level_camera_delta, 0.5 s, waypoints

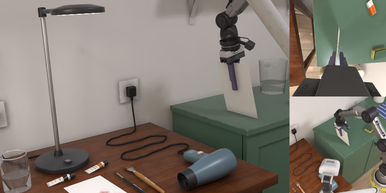R 311 288 1300, 17 98 11, 83 -21 52, 12. Camera 399, -1 23 97, 100 5 0

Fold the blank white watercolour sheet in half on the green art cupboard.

R500502500500500500488
